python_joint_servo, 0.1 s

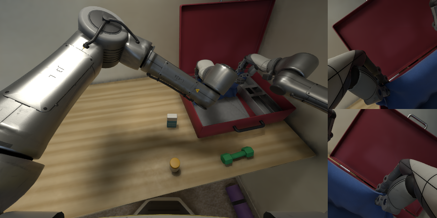R joints 30 74 -36 112 48 -32 38, 694 -367 994, 36 20 -91, 87 28 40, 1, tips 16 37 134, 26 53 135, 7 55 138, -12 52 132. L joints 100 11 -102 96 37 -87 127, 656 -184 994, 40 -1 -91, -91 -10 -40, 0, tips 16 -36 134, 25 -52 135, 6 -54 137, -11 -52 132. Torso joints 713. Base. Head 0 50. Camera 133 -3 1406, 63 0 -77, 0 -100 0
right.servo_j([0.526, 1.299, -0.626, 1.952, 0.836, -0.551, 0.662])
right.gripper.move(0.001)
right.move_thumb(0.016, 0.037, 0.134)
right.move_index(0.026, 0.053, 0.135)
right.move_middle(0.007, 0.055, 0.138)
right.move_ring(-0.012, 0.052, 0.132)
left.servo_j([1.739, 0.192, -1.780, 1.670, 0.648, -1.511, 2.214])
left.gripper.move(0.000)
left.move_thumb(0.016, -0.036, 0.134)
left.move_index(0.025, -0.052, 0.135)
left.move_middle(0.006, -0.054, 0.137)
left.move_ring(-0.011, -0.052, 0.132)
torso.move(0.713)
base.move(0.000, 0.000, 0.000)
head.move(0.000, 0.881)

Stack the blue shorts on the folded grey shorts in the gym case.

right.servo_j([0.511, 1.305, -0.619, 1.963, 0.826, -0.549, 0.668])
right.gripper.move(0.000)
right.move_thumb(0.022, 0.081, 0.109)
right.move_index(0.018, 0.026, 0.121)
right.move_middle(0.005, 0.037, 0.127)
right.move_ring(-0.012, 0.051, 0.132)
left.servo_j([1.735, 0.186, -1.781, 1.677, 0.644, -1.521, 2.221])
left.gripper.move(0.001)
left.move_thumb(0.023, -0.083, 0.109)
left.move_index(0.017, -0.026, 0.121)
left.move_middle(0.005, -0.037, 0.127)
left.move_ring(-0.011, -0.051, 0.131)
